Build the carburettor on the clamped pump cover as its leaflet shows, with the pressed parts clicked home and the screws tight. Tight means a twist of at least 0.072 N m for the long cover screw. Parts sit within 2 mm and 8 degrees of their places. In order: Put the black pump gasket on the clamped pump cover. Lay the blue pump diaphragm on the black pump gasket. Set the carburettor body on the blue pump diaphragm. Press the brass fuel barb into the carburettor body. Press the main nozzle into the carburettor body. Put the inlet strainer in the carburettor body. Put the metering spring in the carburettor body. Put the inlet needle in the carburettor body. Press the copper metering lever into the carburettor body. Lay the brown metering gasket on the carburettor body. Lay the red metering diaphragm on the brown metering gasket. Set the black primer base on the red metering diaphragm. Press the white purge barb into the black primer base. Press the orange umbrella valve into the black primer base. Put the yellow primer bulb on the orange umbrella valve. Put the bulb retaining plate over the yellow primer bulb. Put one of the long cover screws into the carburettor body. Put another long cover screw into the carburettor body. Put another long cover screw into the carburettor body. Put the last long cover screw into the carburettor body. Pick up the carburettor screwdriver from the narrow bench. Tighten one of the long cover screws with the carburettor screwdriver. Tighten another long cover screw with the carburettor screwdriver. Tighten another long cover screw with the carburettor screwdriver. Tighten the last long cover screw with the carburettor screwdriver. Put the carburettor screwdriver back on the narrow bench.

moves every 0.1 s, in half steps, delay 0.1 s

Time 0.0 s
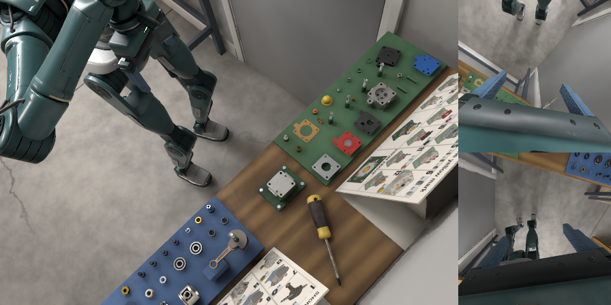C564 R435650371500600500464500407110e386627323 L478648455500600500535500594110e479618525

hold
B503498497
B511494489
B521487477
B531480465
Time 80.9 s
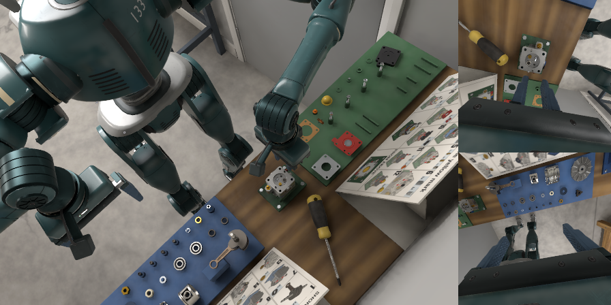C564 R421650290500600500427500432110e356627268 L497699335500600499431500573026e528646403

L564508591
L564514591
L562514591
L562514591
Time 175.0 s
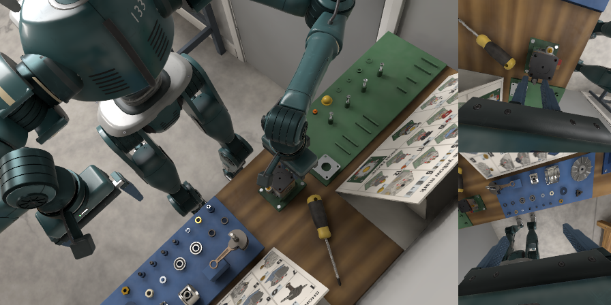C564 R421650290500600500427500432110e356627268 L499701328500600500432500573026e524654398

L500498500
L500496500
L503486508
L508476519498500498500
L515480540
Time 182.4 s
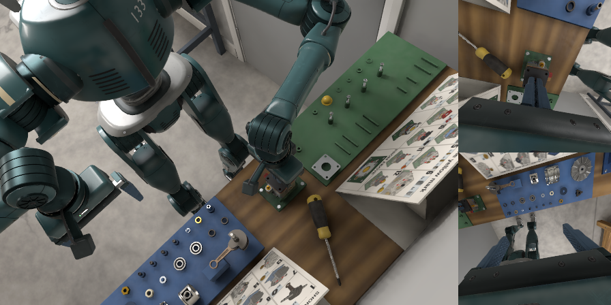C564 R421650290500600500427500432110e356627268 L492700324499600499431500572003e521656392

L498508502
L498508502
L498508502
hold
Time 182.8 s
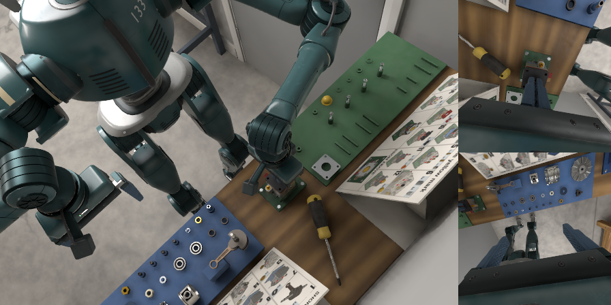C564 R421650290500600500427500432110e356627268 L491702324499600500431500572003e521656392

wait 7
L500502500
L500504500
L500506500
L500506500
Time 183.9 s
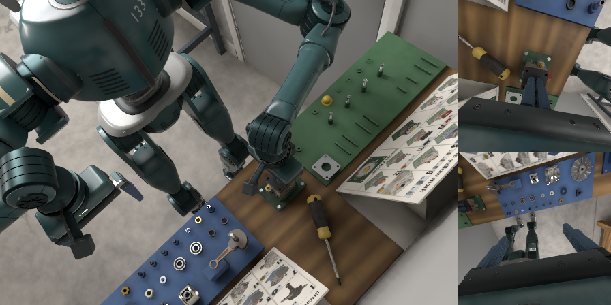C564 R421650290500600500427500432110e356627268 L491702324499600499431500572003e521657393

L500506500
hold
hold
L500502500
L500500500
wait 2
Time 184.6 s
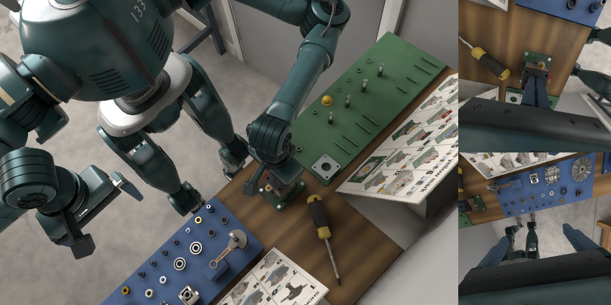C564 R421650290500600500427500432110e356627268 L491703324499600500431500572003e521657392

hold
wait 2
L500500500500500498531
hold
L500500500500500500500
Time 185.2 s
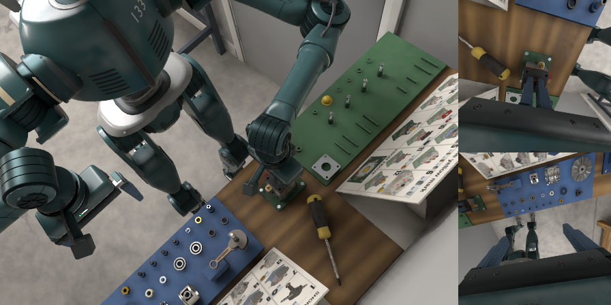C564 R421650290500600500427500432110e356627268 L491703324500600499431501572012e521657392

hold
hold
hold
L500498500
L500494500
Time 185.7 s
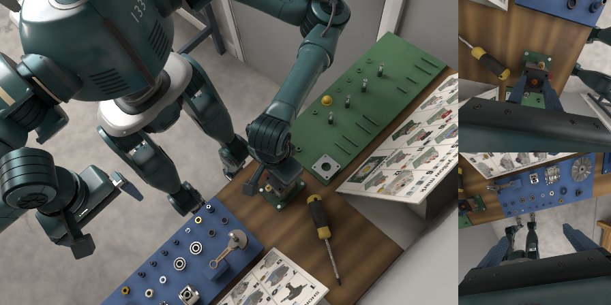C564 R421650290500600500427500432110e356627268 L491703324500600500431500572034e521657392

L503482506
L508468513
L520466530
L533476552
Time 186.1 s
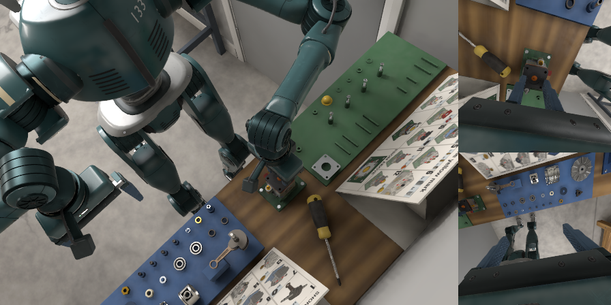C564 R421650290500600500427500432110e356627268 L492698326500600499431500572034e523654395

L543492571
L548508583
L549518589
L548522593
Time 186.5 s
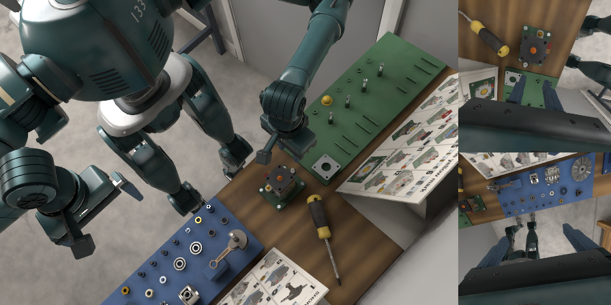C564 R421650290500600500427500432110e356627268 L500697339500600499431501572034e527654408

L548520595
L548518595
L550518593
L551518590
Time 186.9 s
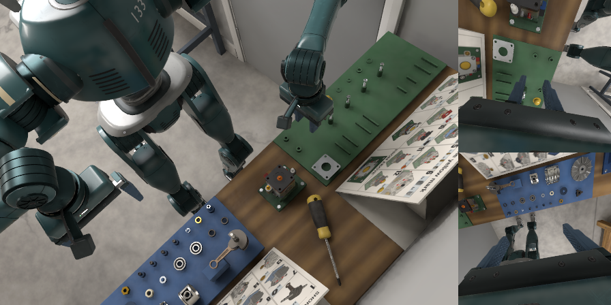C564 R421650290500600500427500432110e356627268 L511702361500600499431501572034e528651437

L551522584
L544528579
L534534560
L521540540
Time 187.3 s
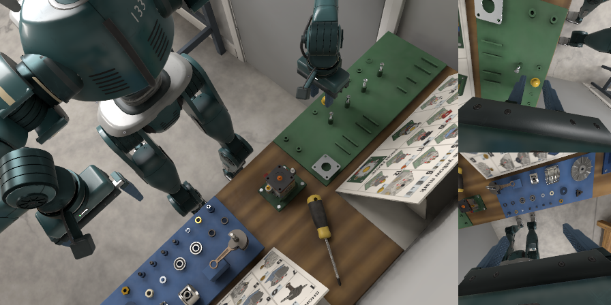C564 R421650290500600500427500432110e356627268 L520706376500600499431500572034e524647452

L510536519
L505524507
L502510502
L500504500
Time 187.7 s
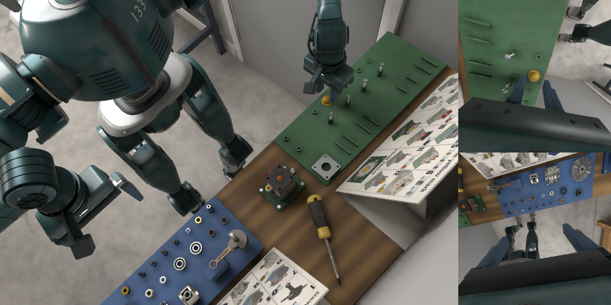C564 R421650290500600500427500432110e356627268 L523713382500600500431500572034e522646456

hold
hold
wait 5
L500504498
L502510498
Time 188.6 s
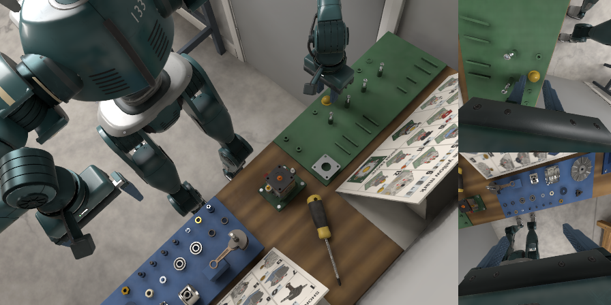C564 R421650290500600500427500432110e356627268 L523713382500600500431500572034e522646456

L502516498500502500500
L502518500
L500520500
L500518500
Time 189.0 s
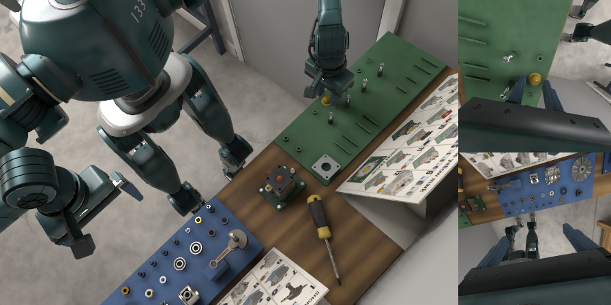C564 R421650290500600500427500432110e356627268 L524717382500600499432500573034e523648456

L500514500
hold
hold
hold
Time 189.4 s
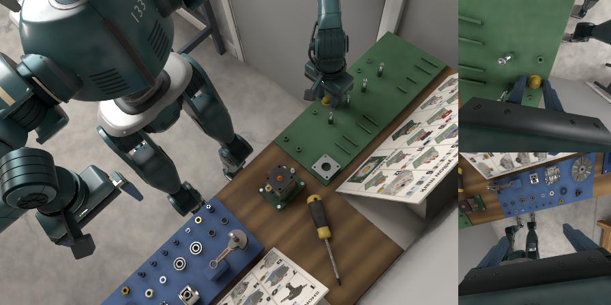C564 R421650290500600500427500432110e356627268 L524719382500600499432500573034e523648455

L500500500
hold
hold
hold
hold
L500500500500500500477
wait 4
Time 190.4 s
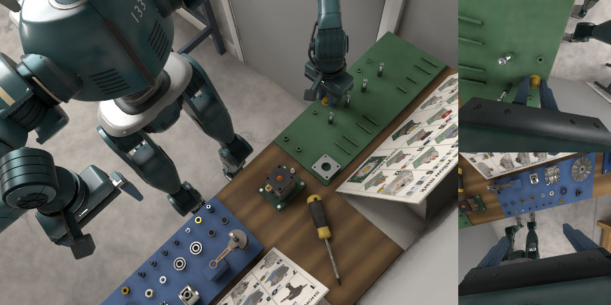C564 R421650290500600500427500432110e356627268 L524719382500600499432500573021e523648455

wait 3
L500496500
L500490500
L500472498
L495454493
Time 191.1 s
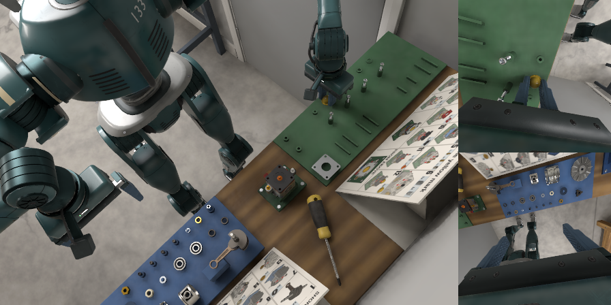C564 R421650290500600500427500432110e356627268 L524718382500600499432500573021e523648455

L487442473
L476440451
L463454430502500500500
L454470417
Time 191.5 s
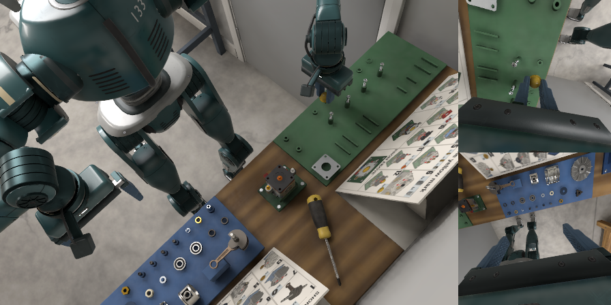C564 R421650290500600500427500432110e356627268 L521707376500600499432501573021e524648451

L451478411
L450480407
L446480408
L444480408
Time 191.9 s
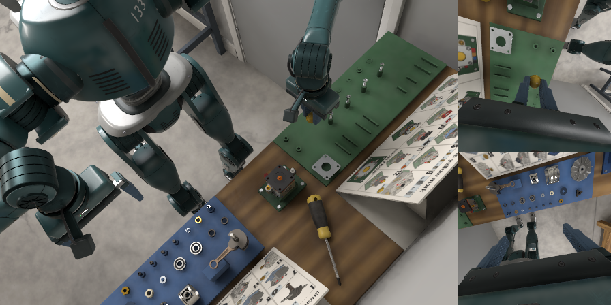C564 R421650290500600500427500432110e356627268 L511701358500600500431500573021e528653431

L446480408498500500500
L449482410
L449484414
L450490421e479482410
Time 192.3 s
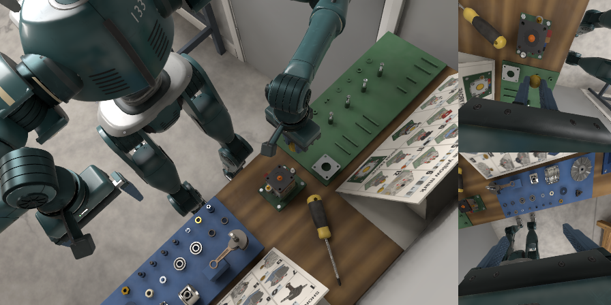C564 R421650290500600500427500432110e356627268 L500697339500600500431500573021e527656408

L460506438e484476433
L475520457e487488459
L489522477
L499514490
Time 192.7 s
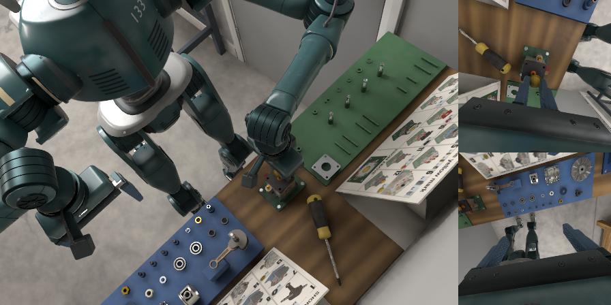C564 R421650290500600500427500432110e356627268 L492698325500600500431500573021e523653393

hold
hold
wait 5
L500502500
L500504500
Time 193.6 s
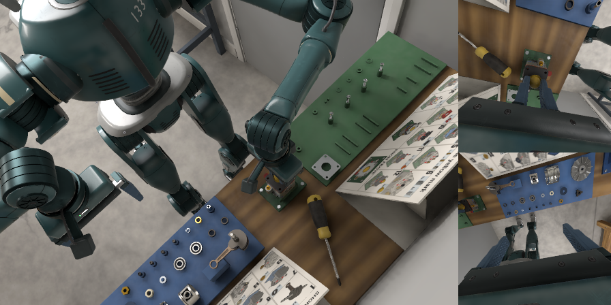C564 R421650290500600500427500432110e356627268 L491700324500600500431500573021e522653392

L500508500
L500512500
L500514500
L500510500
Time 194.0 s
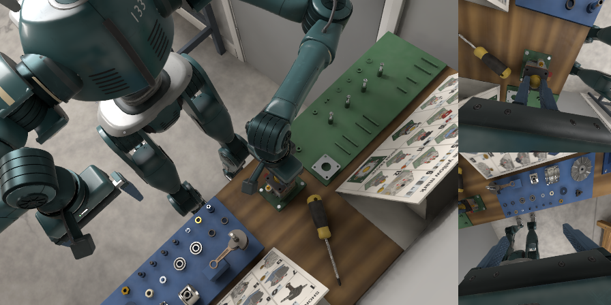C564 R421650290500600500427500432110e356627268 L491701324500600500431500573021e522654392

L500506500
hold
hold
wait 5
L500500500500500500537
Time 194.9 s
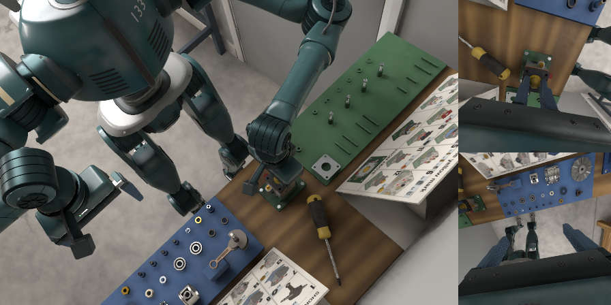C564 R421650290500600500427500432110e356627268 L491703324500600500431500573021e522655393

hold
hold
hold
hold
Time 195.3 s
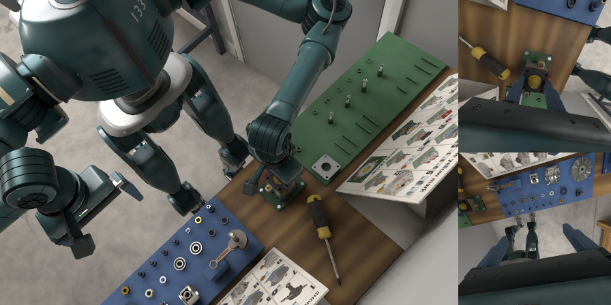C564 R421650290500600500427500432110e356627268 L491703324500600500431500573049e522655393

hold
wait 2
L500498500
L502492500
L511482505
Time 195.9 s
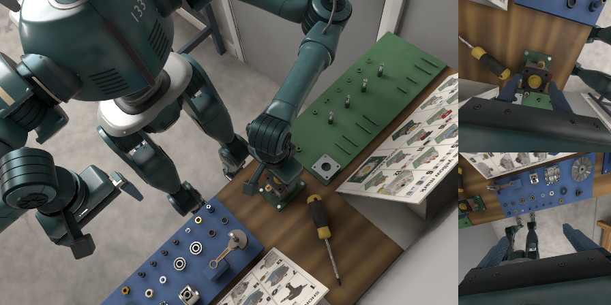C564 R421650290500600500427500432110e356627268 L491703324500600500431500573058e522655393

L523472509
L545484519
L566512528
L581540532
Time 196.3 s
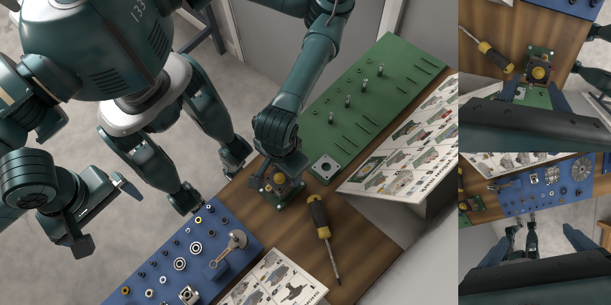C564 R421650290500600500427500432110e356627268 L496699326500600499432501573058e524652396

L586554532
L578558527
L559556523
L536544516
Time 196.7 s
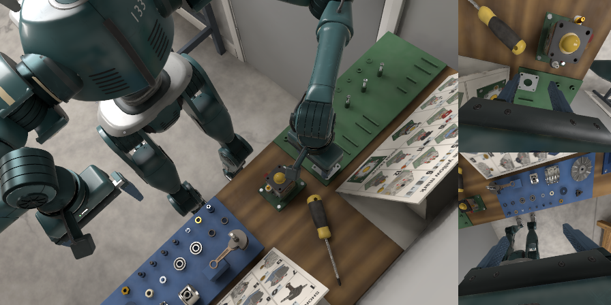C564 R421650290500600500427500432110e356627268 L513709333500600500431500573058e527655407

L519528508
L506512501
L500504500500498500500
hold
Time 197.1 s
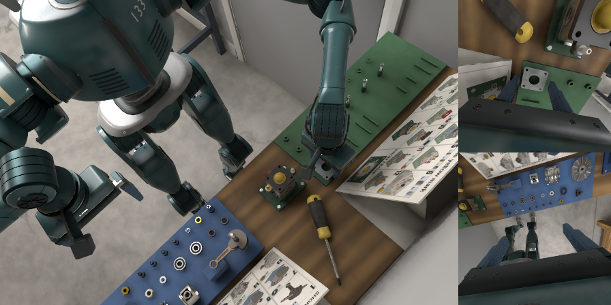C564 R421650290500600500427500432110e356627268 L518715335500600500432500573058e527657409

L500500500
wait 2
L500500500
L500502500
L502506500
L502512502
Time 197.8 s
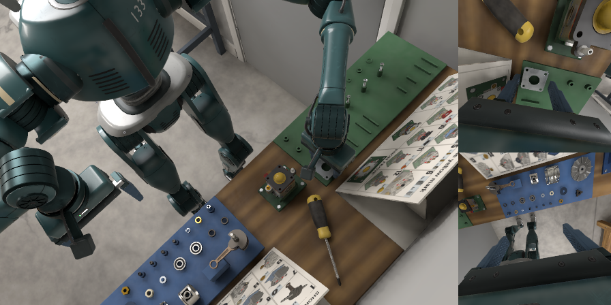C564 R421650290500600500427500432110e356627268 L518716335500600500431500572058e527657409

L502512502
L500510500
hold
hold
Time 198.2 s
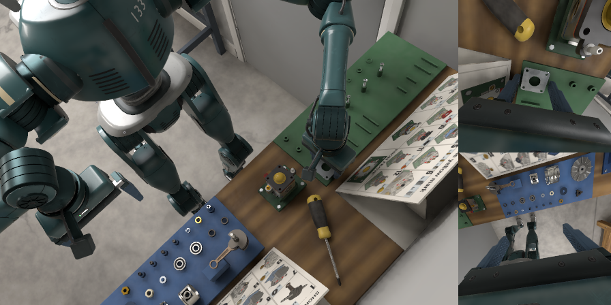C564 R421650290500600500427500432110e356627268 L519718335500600500431500572058e526658409

hold
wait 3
L500500500500500500482
hold
hold
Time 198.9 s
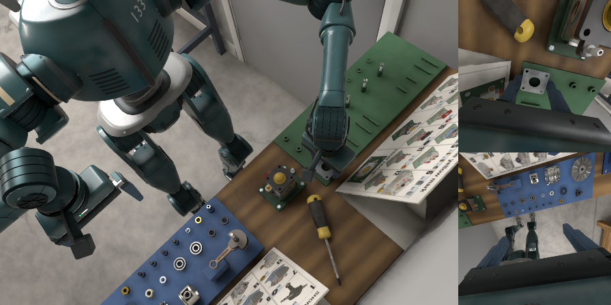C564 R421650290500600500427500432110e356627268 L519718335500600500431500572050e526658409

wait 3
L502496502
L502486502
L500464500
L494442499
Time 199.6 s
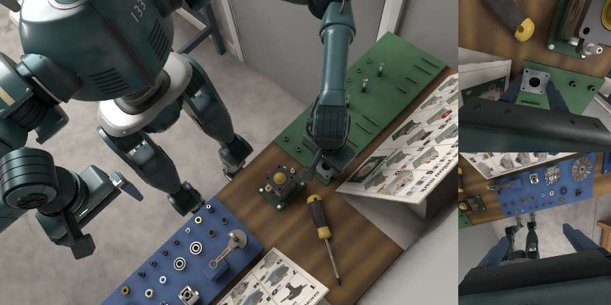C564 R421650290500600500427500432110e356627268 L519716335500600500431500572049e527656410

L481422492
L462416487
L437428476
L417448468
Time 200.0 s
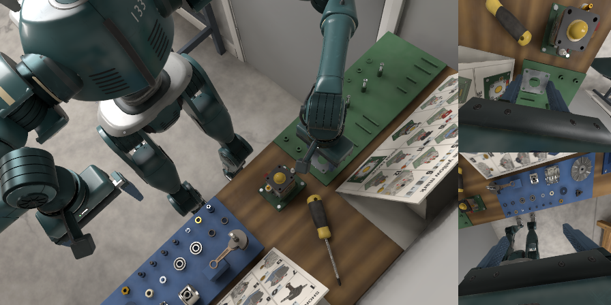C564 R421650290500600500427500432110e356627268 L513700333500600499431500572049e527651405

L409466465
L409478467500502500500
L431508476
L460530483500500500500
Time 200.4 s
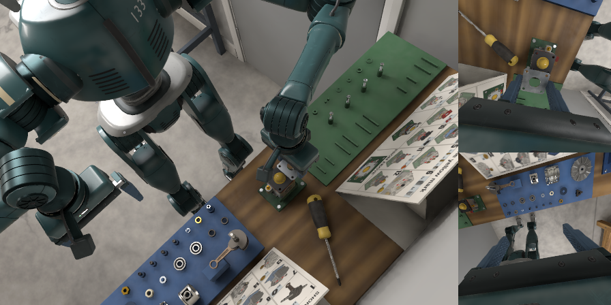C564 R421650290500600500427500432110e356627268 L495694326500600500432500573049e524650393

L483534492
L496520497
hold
hold
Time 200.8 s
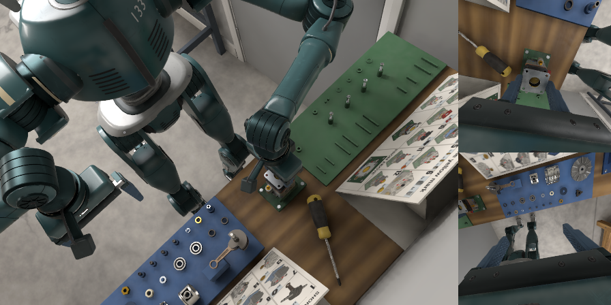C564 R421650290500600500427500432110e356627268 L491699324500600500431500573049e522653392

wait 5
L502502500
L502504500
L502510500
L500516500
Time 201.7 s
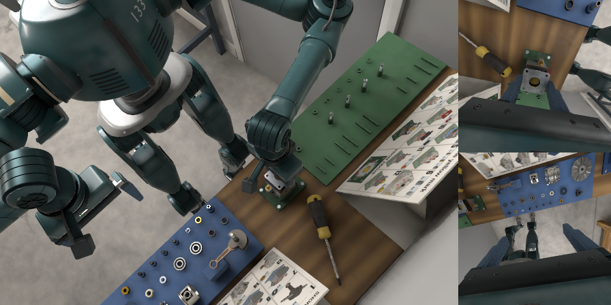C564 R421650290500600500427500432110e356627268 L492700324500600500431500573049e522653392

L500518500
L500512500
L500506500
L500502500
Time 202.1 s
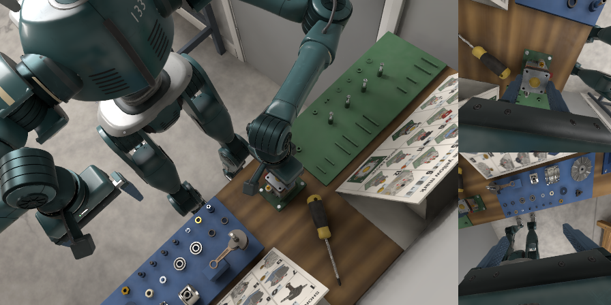C564 R421650290500600500427500432110e356627268 L492703324500600500431500573049e522654392

hold
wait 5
L500500500500500500514
L500500500500500500509
hold
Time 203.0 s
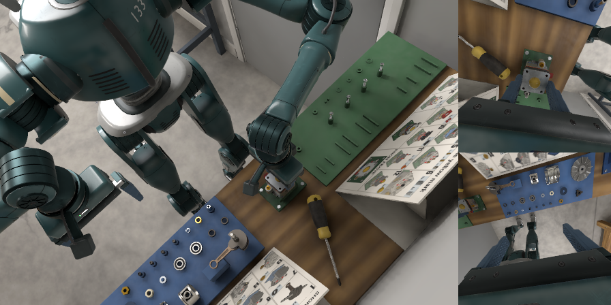C564 R421650290500600500427500432110e356627268 L492703324500600500431500573057e522654393

hold
L500498500
L500496500
L507488507500496500500
L516480518500490500500
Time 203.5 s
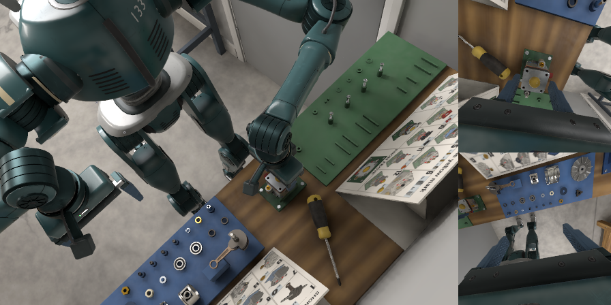C564 R421650290500600500427500432110e356627268 L492702324500600500431500573058e522654393

L531478537500480500500
L549486556500468500500
L563494571500460500500
L568498576500456500500
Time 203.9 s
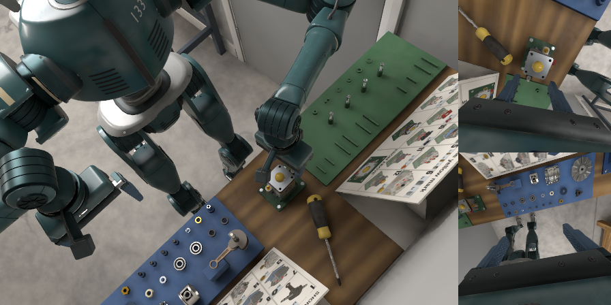C564 R421650290500600500427500432110e356627268 L498699331500600499422501562058e526653401

L568498578500454500500
L570502580500454500500
L572506578502456500500
L573506574502456500500
